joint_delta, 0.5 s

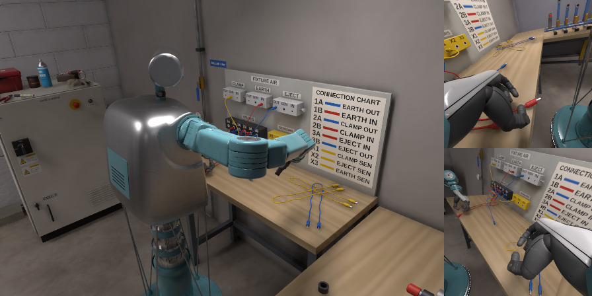R joints 67 111 -71 126 130 -45 -19, 315 -351 230, -18 39 -90, 91 42 0, 8, tips 17 30 106, 18 63 108, 7 44 74. L joints 3 15 0 115 60 -96 -27, 325 151 29, -36 -27 -89, -60 80 0, 11, tips 18 -28 107, 18 -66 108, 6 -43 74. Torso joints 317. Base. Camera -460 -1013 790, 56 72 -41, 77 -64 -6

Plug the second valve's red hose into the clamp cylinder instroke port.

Rt500500500i500500500m500500500 L450481488518467540502501t500500500i500500500m500500500 B500500500
